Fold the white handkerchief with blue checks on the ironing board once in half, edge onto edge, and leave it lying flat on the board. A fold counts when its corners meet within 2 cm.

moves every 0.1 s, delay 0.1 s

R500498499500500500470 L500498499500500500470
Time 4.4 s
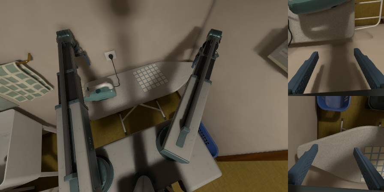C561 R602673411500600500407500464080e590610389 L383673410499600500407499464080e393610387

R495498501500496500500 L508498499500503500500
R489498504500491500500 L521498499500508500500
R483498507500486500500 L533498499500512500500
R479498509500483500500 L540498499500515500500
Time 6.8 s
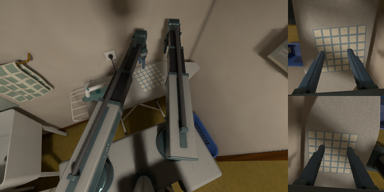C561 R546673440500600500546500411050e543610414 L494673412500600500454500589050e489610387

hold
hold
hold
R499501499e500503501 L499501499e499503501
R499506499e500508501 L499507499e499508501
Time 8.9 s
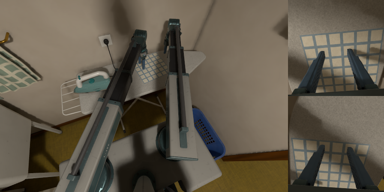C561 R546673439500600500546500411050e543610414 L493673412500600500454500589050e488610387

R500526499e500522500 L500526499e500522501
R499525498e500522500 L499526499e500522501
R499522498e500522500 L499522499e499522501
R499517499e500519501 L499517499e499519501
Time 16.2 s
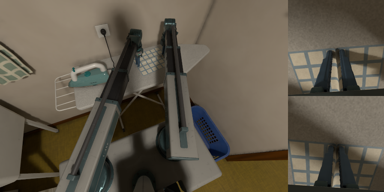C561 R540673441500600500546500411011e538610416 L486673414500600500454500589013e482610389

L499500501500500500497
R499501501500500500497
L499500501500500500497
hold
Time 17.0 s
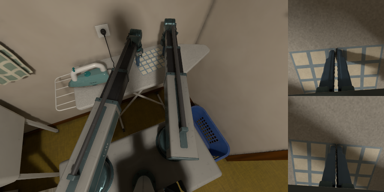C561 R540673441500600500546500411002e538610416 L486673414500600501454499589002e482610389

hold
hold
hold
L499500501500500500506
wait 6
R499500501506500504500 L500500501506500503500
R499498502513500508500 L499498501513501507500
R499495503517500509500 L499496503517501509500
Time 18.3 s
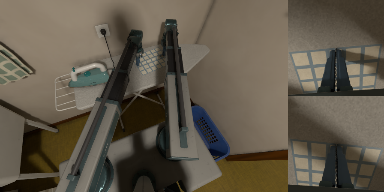C561 R540673441496600506546507412002e539610414 L486673414497600506454493588002e483610388

R497492505518500509500 L497492505518500509500
R496487506518500509500 L495487508519500509500
R496482507518500509500 L496483507519500509500
R495479508518500509500 L495479508518500510500
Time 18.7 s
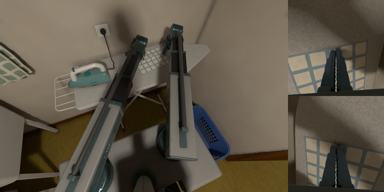C561 R538668443482592534543539418002e546610396 L485668416482592534458461582002e490610370

R494477510518500509500 L494477510518500510500
R492475513518500509500 L492475512518500509500
R491472514518500510500 L491473514518500509500
R491470516517500510500 L490471516518500509500
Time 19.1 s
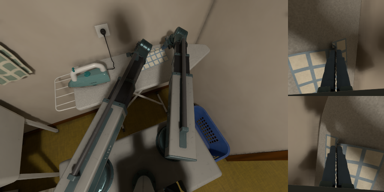C561 R536660448471579554537561430002e549610390 L482660421472579554464439570002e493610363

R491468517518500509500 L490468517518500509500
R490467516517500508500 L490467517517500509500
R491467514516500508500 L491468515516500508500
R493470511514500507500 L493471511514500506500
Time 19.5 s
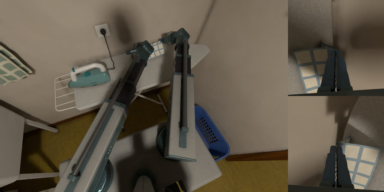C561 R532648455462559571527581448002e551610386 L478648429463559572473419553002e494610360

R496477505510500505500 L496477505510500505500
R500487497505500503500 L500488497
R504498489500500500500 L505499489500500500500
R508509481495500497500 L509509480495500497500
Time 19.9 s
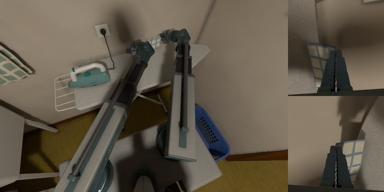C561 R531641457459548577522588457002e552610384 L478641430460548578478412543002e495610358

R512518475491500495500 L511518475490500495500
R514524471487500494500 L513525471487500493500
R514527470485500492500 L514528470485500492500
R514528470484500491500 L515528470484500492500
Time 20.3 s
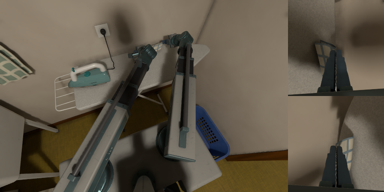C561 R536650446463562569529578445002e554610379 L483650420464562570472422555002e497610353

R514527471483500491500 L514528470483500491500
R514526472483500491500 L514526471483500491500
R513523473483500491500 L513524473483500491500
R512521475483500491500 L511521476483500491500
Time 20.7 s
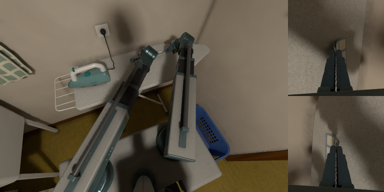C561 R543661434473581551538558428002e554610377 L490661408473581552463442572002e497610351

R511518478483500491500 L510518478483500492500
R508515483484500491500 L508515482484500492500
R506511487486500492500 L506511487486500493500
R503506492491500495500 L503506492491500495500
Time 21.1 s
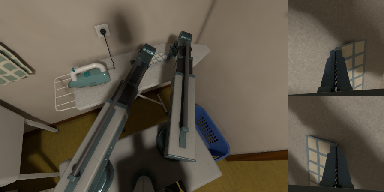C561 R547669426484594531543535417002e553610381 L494669399484594531457465583002e496610355

hold
hold
R499498499
hold
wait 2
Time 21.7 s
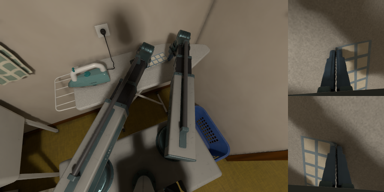C561 R548671425486596526544529415002e551610384 L494670398487596526456471585002e495610358

R499498499500500500534 L499499499500500500534
hold
hold
hold
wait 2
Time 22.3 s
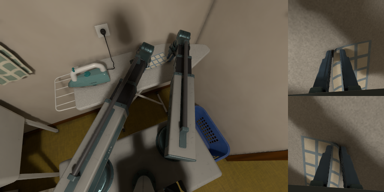C561 R548671425486596526544529415034e551610384 L494670398487596526456471585032e495610358

hold
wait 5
R500497499 L500497499
R500491499e501493500 L500492499e500493500
R500484499e500486499 L500484499e500486500
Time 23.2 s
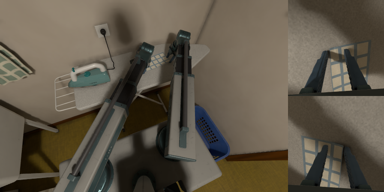C561 R548671425486596525544529415036e551611384 L494670398487596526456471585036e495611358

R499476498e500480498 L499477498e500480499
R499471498e501478497 L499472498e501478497
R500468499e502478496 L499469499e501478496
R500469499e501478497 L500470499e501478498
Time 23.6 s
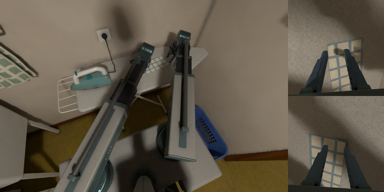C561 R548670425486595526544530415036e552612384 L494670398486595527456470585036e495612358

R499471499e500478499 L500471499e500478499
R499472499e500478500 L499472499e500478500
R500471499e500478499 L499471499e500478500
R500471498e500478499 L499471499e500478500
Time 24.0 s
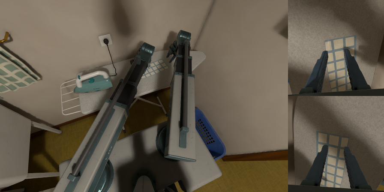C561 R548670425486595527544530416036e552612384 L494670398486595527456470585036e495612357

R499475498e499478501 L499475498e499478501
R499482499e499483503 L499482498e499483503
hold
hold
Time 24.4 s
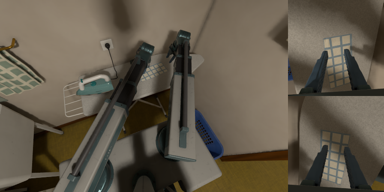C561 R548671425486596525544529415036e551610384 L494670398487596526456471585036e495610358

L500500499
hold
hold
hold
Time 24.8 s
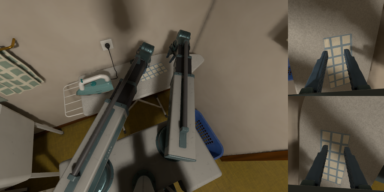C561 R548671425486596525544529415036e551610384 L494670398487596526456471585036e495610358

hold
hold
hold
hold
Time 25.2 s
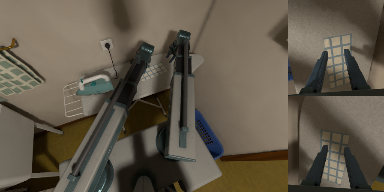C561 R548671425486596525544529415036e551610384 L494670398487596526456471585036e495610358

hold
hold
hold
hold
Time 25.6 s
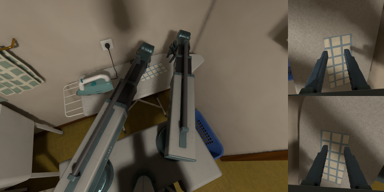C561 R548671425486596525544529415036e551610384 L494670398487596526456471585036e495610358

done
